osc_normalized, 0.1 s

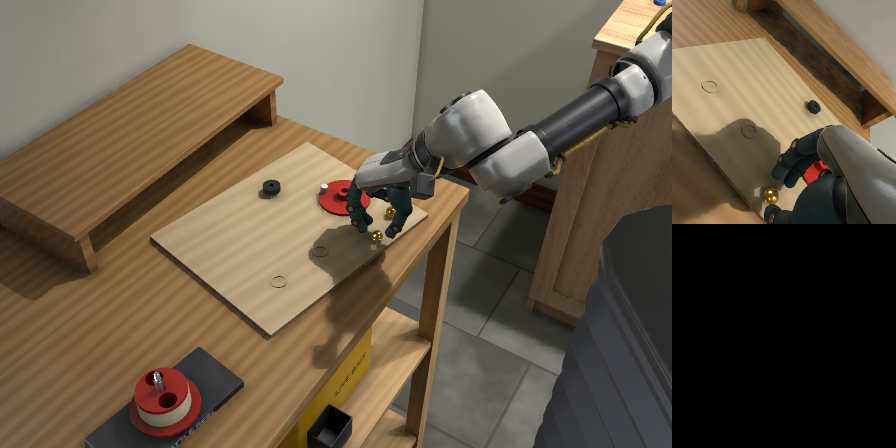R 278 -427 856, 0 0 -100, 82 -57 0, 24, tips 15 28 124, 24 67 125, 6 67 125, -10 40 66, -22 39 59. Camera 433 301 1548, -9 -73 -68, -99 12 1

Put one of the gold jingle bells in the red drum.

[0.001, 0.000, -0.013, 0.000, 0.000, 0.000, 0.45, 0.000, 0.000, 0.000, 0.000, 0.000, 0.000, 0.000, 0.000, 0.000, 0.000, 0.000, 0.000, 0.000, 0.000, 0.000]
